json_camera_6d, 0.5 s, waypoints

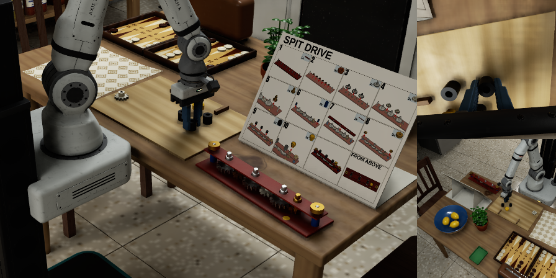R -44 -42 1839, -4 86 50, -75 30 -58, 25. Base. Camera 920, 3 -86 -50
{"arm": {"position": [-0.044, -0.042, 1.839], "rotation": [0.657, 0.401, -0.639, -0.753, 0.304, -0.584], "gripper": 0.025}, "base": [0.000, 0.000, 0.000]}

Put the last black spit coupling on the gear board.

{"arm": {"position": [-0.044, -0.039, 1.842], "rotation": [0.661, 0.398, -0.636, -0.749, 0.304, -0.589], "gripper": 0.039}, "base": [0.000, 0.000, 0.000]}
